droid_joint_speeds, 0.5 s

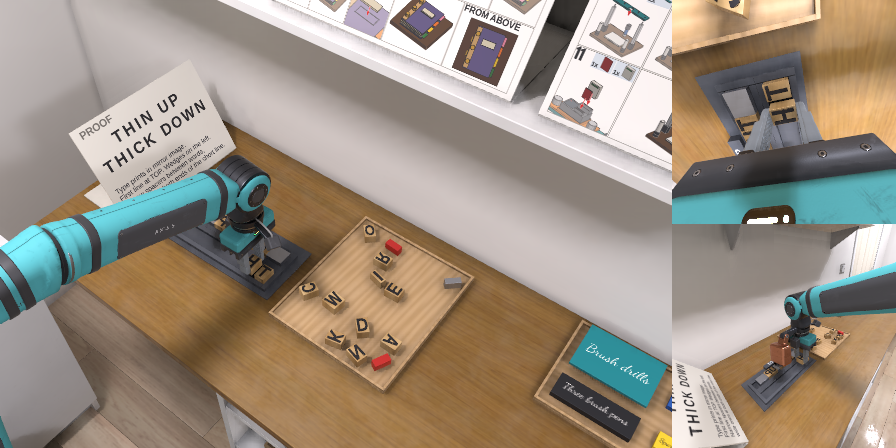R joints 11 3 104 0 73 -97, 668 -120 47, -1 0 -100, -100 7 1, 33. Base. Camera 13 -717 1137, 57 34 -75, 52 -85 1

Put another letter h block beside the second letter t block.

[0.00, 0.01, 0.00, 0.00, -0.02, 0.00, 0.74, 0.000, 0.000, 0.000]
